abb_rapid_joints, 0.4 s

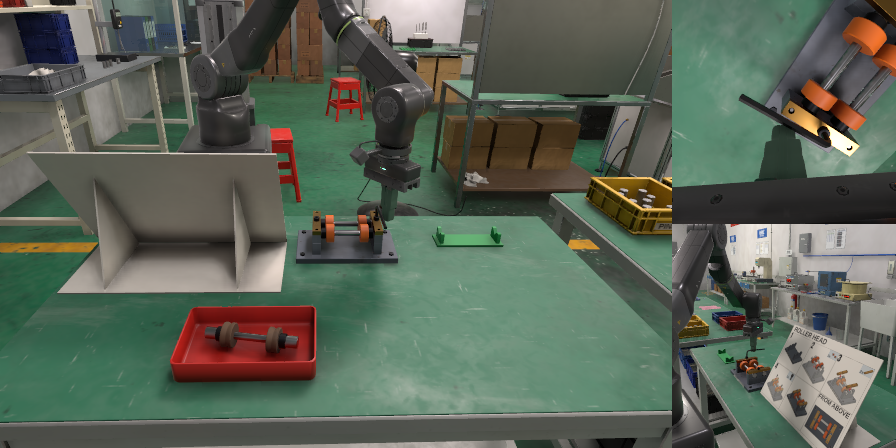R joints -43 59 66 0 55 -80, 548 370 107, -1 0 -100, -84 -55 0, 0. Torso joints 532. Base. Camera 1335 141 504, -88 13 -46, 14 99 2
MoveAbsJ [-43.2,58.5,66.4,0.3,55.1,-80.1], vmax, fine, tool0;
g_MoveTo 0.0;
Set_torso [532.2];
Set_base [0.0,0.0,0.0];

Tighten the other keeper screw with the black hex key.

MoveAbsJ [-42.2,52.4,80.7,-0.1,46.8,-92.8], vmax, fine, tool0;
Set_base [0.1,-0.1,0.0];
